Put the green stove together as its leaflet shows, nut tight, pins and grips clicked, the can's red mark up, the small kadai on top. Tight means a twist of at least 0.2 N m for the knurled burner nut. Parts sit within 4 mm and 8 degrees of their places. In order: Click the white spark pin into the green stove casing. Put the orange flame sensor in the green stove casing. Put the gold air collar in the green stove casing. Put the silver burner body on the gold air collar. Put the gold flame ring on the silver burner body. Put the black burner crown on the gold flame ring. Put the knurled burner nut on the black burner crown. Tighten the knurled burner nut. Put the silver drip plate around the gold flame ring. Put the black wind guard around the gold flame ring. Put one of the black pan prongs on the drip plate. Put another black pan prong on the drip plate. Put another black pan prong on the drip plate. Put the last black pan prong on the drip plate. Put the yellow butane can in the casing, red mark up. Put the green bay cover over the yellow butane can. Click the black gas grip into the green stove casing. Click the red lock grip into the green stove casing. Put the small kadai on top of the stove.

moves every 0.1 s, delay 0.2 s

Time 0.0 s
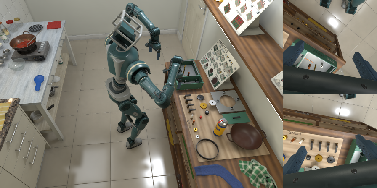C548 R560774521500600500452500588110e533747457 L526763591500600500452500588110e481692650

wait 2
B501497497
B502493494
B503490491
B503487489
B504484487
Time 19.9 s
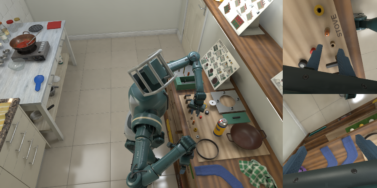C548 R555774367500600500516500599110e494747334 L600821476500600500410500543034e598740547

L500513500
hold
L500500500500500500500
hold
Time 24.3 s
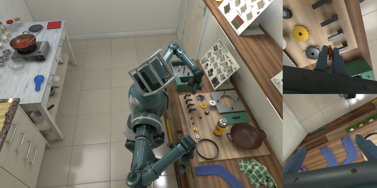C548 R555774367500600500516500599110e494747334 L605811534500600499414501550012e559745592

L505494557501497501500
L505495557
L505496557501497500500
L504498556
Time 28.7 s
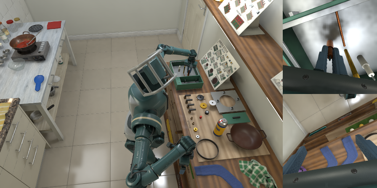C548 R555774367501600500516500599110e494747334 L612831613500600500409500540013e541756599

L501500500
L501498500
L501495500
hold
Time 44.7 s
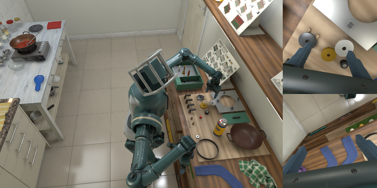C548 R555774367500600500516500599110e494747334 L645820524501600502555501416078e587748570

L504520491
L501513499e502503497
Le501499499
Re500500500
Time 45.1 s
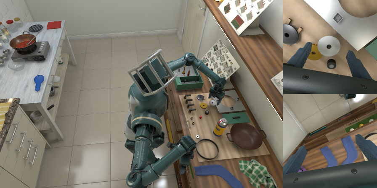C548 R555774367500600500516500599110e494747334 L647827518500600500558500419078e591751563

hold
hold
L499506501
L499512501500500500488
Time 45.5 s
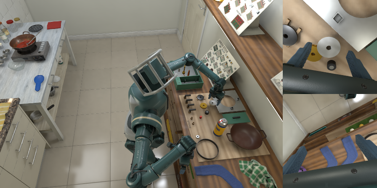C548 R555774367500600500516500599110e494747334 L647827518500600500558500419078e591751563

L498515501
L499513500
L499508500
hold
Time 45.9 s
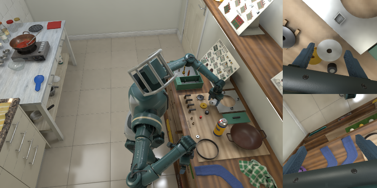C548 R555774367500600500516500599110e494747334 L647832518500600500558500419066e591754563

hold
L500500499500500500481
hold
hold
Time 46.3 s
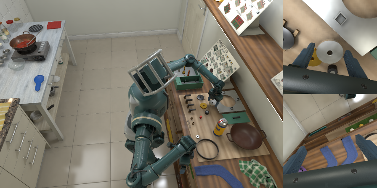C548 R555774367500600500516500599110e494747334 L647833518500600500558500419066e591754563

hold
hold
hold
L500500500500500500490
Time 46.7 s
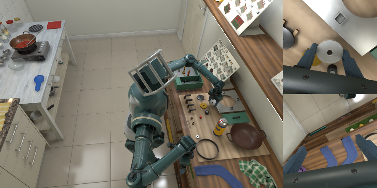C548 R555774367500600500516500599110e494747334 L647833518500600500558500419055e591754563

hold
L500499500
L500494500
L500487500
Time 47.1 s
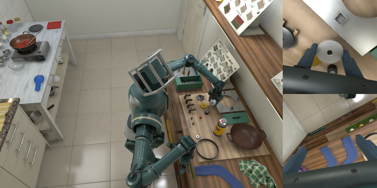C548 R555774367500600500516500599110e494747334 L647833518500600500558500419055e591754563

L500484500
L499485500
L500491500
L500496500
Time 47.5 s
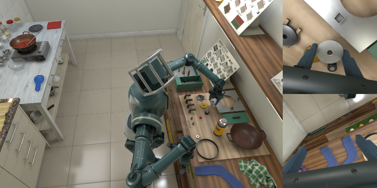C548 R555774367500600500516500599110e494747334 L647827518500600500558500419056e591752564

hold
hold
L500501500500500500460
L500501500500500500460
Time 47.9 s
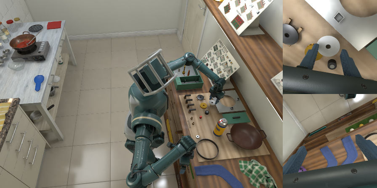C548 R555774367500600500516500599110e494747334 L647826518500600500558500419045e591751564

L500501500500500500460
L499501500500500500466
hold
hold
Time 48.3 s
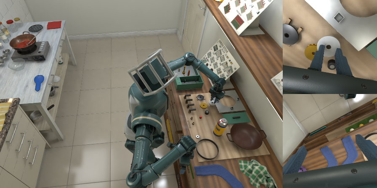C548 R555774367500600500516500599110e494747334 L647827518500600500558500419016e591751564

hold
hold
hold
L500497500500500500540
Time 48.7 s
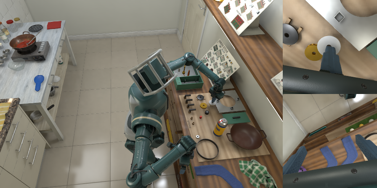C548 R555774367500600500516500599110e494747334 L646827518500600500558500419000e591751564

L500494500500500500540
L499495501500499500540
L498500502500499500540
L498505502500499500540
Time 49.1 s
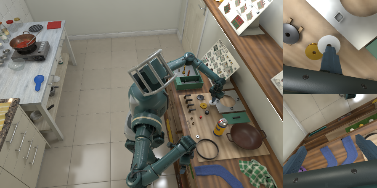C548 R555774367500600500516500599110e494747334 L646825518500600500558500419000e590751565

L499507501500500500540
L500505500500500500540
L500502500500500500540
L500501500500500500540
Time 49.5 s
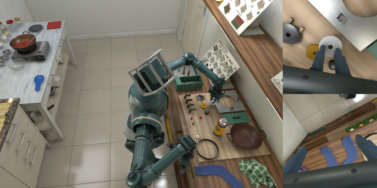C548 R555774367500600500516500599110e494747334 L646827519500600500559500419030e590751565

L500500500500500500539
hold
hold
hold
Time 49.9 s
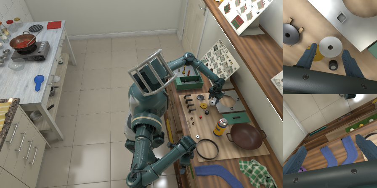C548 R555774367500600500516500599110e494747334 L646827519500600500559500419066e590752565

L500499500
hold
L500499500
hold
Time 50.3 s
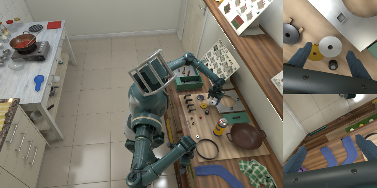C548 R555774367500600500516500599110e494747334 L646827519500600500559500419078e590751565

hold
L501506500
L501512500500500500488
L501515500e502502496
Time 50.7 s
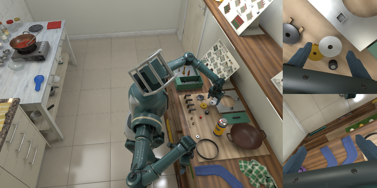C548 R555774367500600500516500599110e494747334 L646828519500600500559500419078e590752565

L501513500e503502496
L500508500
hold
hold
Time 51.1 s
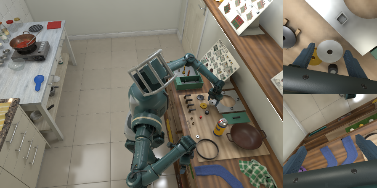C548 R555774367500600500516500599110e494747334 L646833519500600500559500419066e591753563

L500500500500500500481
hold
hold
hold
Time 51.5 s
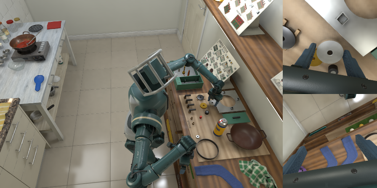C548 R555774367500600500516500599110e494747334 L646833519500600500559500419055e591753564

L500500500500500500490
L500500500500500500490
L500499500
L500494500
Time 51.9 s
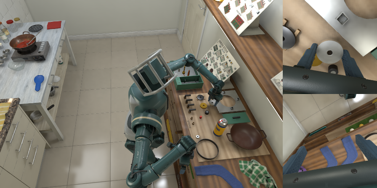C548 R555774367500600500516500599110e494747334 L646833519500600500559500419055e591753564

L500488500
L500484500
L500484500
L500490500
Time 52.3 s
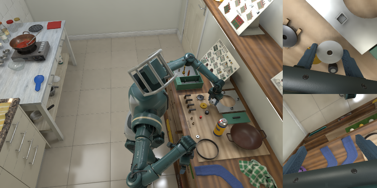C548 R555774367500600500516500599110e494747334 L646829519500600500559500419055e591751564

L500496500
hold
hold
L500492502
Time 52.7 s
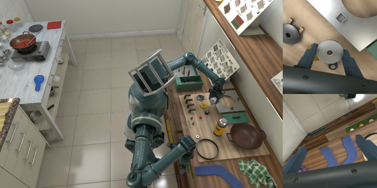C548 R555774367500600500516500599110e494747334 L646826519500600500559500419055e590750565

L498485507500501500500
L492480520500504500500
L485480533500508500500
L481480542500510500500
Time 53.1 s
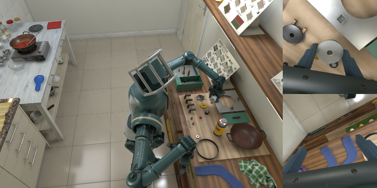C548 R555774367500600500516500599110e494747334 L645822522500600500557500418055e588748568

L479480545500510500500
L478480546500508501500
L478479546500507501500
L479480546500506501500
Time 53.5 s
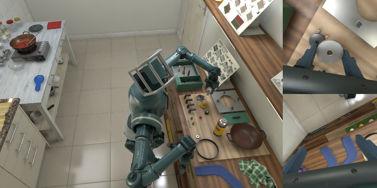C548 R555774367500600500516500599110e494747334 L637813541500600500545500411055e574747582

L479481547501506500500
L479483548501505500500
L478485549500504500500
L478487549500503501500
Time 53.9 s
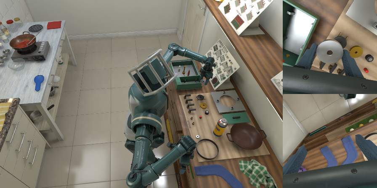C548 R555774367500600500516500599110e494747334 L628805560501600500538500407055e560748592

L479489548
L480491548501501500500
L480493549500501500500
L479494550
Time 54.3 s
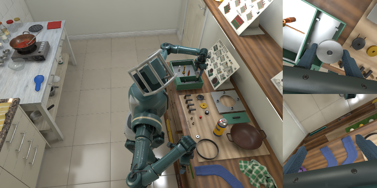C548 R555774367500600500516500599110e494747334 L619800581500600500535500406055e546752598

L477494551
L478494550
L479494550501499500500e484508501
Re499499500 L479496549e488509501
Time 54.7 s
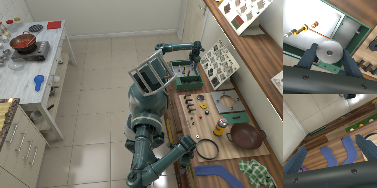C548 R555774367500600500516500599110e494747334 L610798602500600500534500406055e536755600

L480498545500498500500
L487509531
L494519514501499501500
L498522505
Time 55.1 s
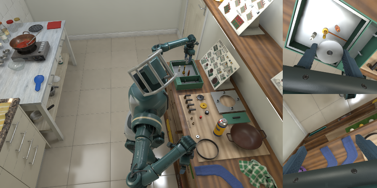C548 R555774368500600500516500599110e494747334 L603798620500600499536499407055e532758600

L499518502
L500511501
hold
hold
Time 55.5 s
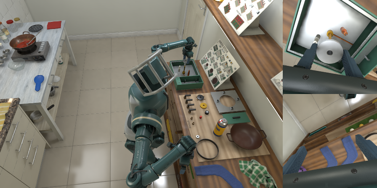C548 R555774367500600500516500599110e494747334 L602806621499600500536501407055e531758600

hold
L499503499500500499500
L499507499
L498509500
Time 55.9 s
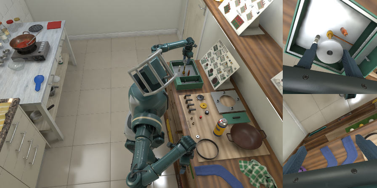C548 R555774367500600500516500599110e494747334 L602806621500600500536500407055e530758600

L499508500
hold
L500501500
hold
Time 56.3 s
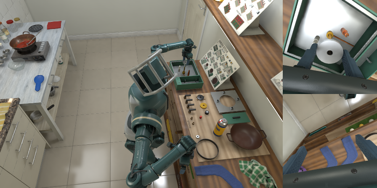C548 R555774367500600500516500599110e494747334 L602809621500600500536500407055e530759600

hold
hold
L500507500
L499516500
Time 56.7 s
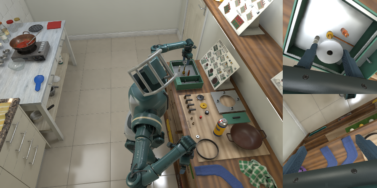C548 R555774367500600500516500599110e494747334 L602809621500600500536500407055e530759600

L499526500
L500531501
L500530501
L500523500e502502499
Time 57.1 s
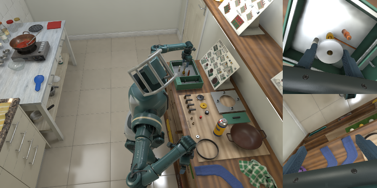C548 R555774367500600500516500599110e494747334 L602819621500600500536500407055e530758600

L499517500e502503500
L500513501500500499514
L500507500500500500513
L500502500
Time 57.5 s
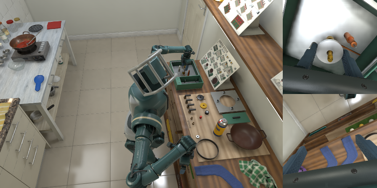C548 R555774367500600500516500599110e494747334 L602827621501600500536500407057e531759600

hold
L500500500
hold
hold
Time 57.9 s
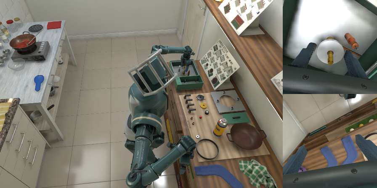C548 R555774367500600500516500599110e494747334 L602828621500600500536500407068e531759600

hold
L500491500
L500481500500500500510
L500474500
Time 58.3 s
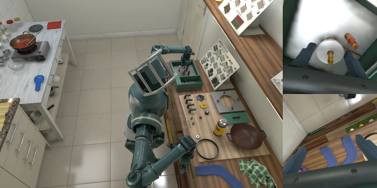C548 R555774367500600500516500599110e494747334 L602826621500600500536500407068e531759600

L500471498
L502468490
L506468480500499500500
L511477465500497500500
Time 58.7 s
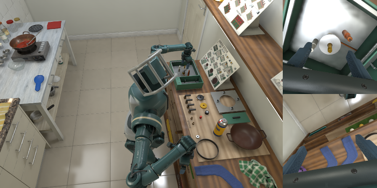C548 R555774367500600500516500599110e494747334 L602814620501600500536500407078e529759600

L515487452500496500500
L516497445500496501500
L516502444499495501500
L516504445499495500500
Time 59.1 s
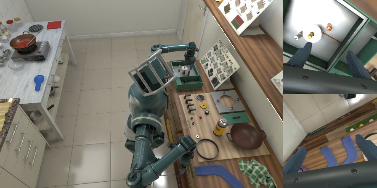C548 R555774367500600500516500599110e494747334 L607808602501600501541501409078e532757600

L517504446500494500500
L517505444500494500500
L517506444499494500500
Re500500501 L515508444499494500500e532488491
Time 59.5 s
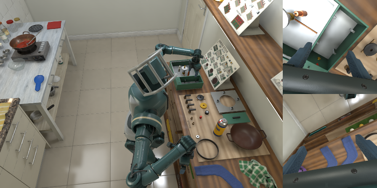C548 R555774367500600500516500599110e494747334 L614810579500600501548501412078e542754599

L514509444499493500500
L514511446500492499500
L514516447500491500500
L515519449500491500500
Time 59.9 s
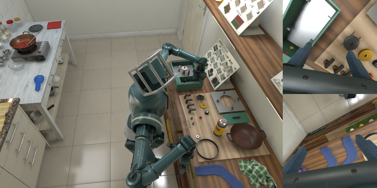C548 R555774367500600500516500599110e494747334 L620814556500600501557500418078e556749594

L516520451499490500500e539494476
Re500500500 L514521451499489500500e539495472
L513521451500488500500
L512524455500489500500
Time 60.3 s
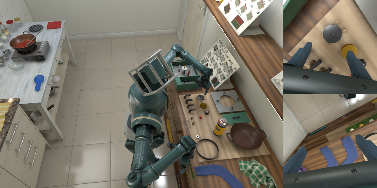C548 R555774367500600500516500599110e494747334 L626822534500600501568501427078e573747584

L512526462500490499500
L508526477
L503523492499498499500
L500514500
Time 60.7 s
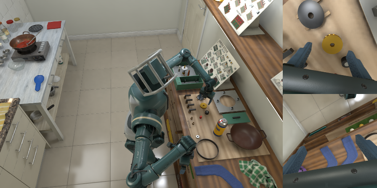C548 R555774367500600500516500599110e494747334 L630832519500600501577501437078e585750572

hold
hold
hold
L500506500
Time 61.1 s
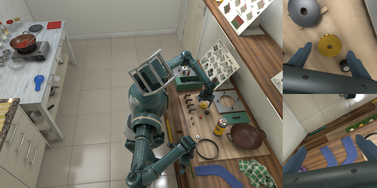C548 R555774367500600500516500599110e494747334 L630836519500600500578500437078e585752572

L500512500500500500490
L500516501
L500514501
L500508501
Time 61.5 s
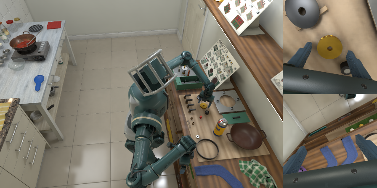C548 R555774367500600500516500599110e494747334 L630840519500600500578500437069e586753571

L500503500
hold
L500500500500500500481
hold
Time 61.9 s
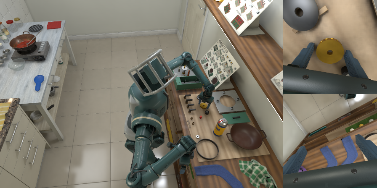C548 R555774367500600500516500599110e494747334 L630842519500600500577500437068e586754571

hold
hold
L500500500500500500490
L500500500500500500490
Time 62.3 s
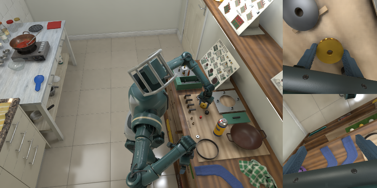C548 R555774367500600500516500599110e494747334 L630842519500600500577500437056e586754571

L500499500500500500490
L500494500
L500488499
L500484499
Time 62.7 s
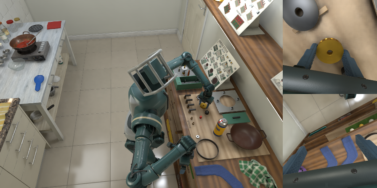C548 R555774367500600500516500599110e494747334 L630841519500600500577500437055e586754571

L500484500
L500490500
hold
L500500500
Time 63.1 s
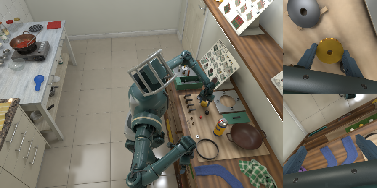C548 R555774367500600500516500599110e494747334 L630836519500600500577500437055e585752572

hold
hold
hold
L500492503
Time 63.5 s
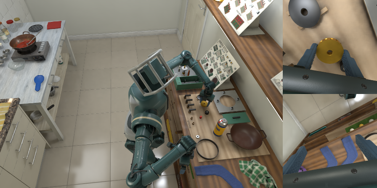C548 R555774367500600500516500599110e494747334 L630836519500600500577500437055e585752572

L499483508500501500500e495490505
L494477522500506500500
L489477536500511501500
L486477546500512501500
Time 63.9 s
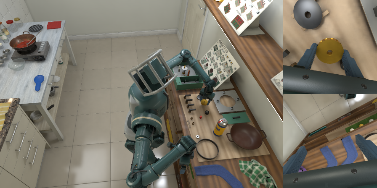C548 R555774367500600500516500599110e494748334 L629830523500600500575500434055e582749575

L485476549500511500500
L485476549500510500500
L486477549500510500500
L487479549501509500500
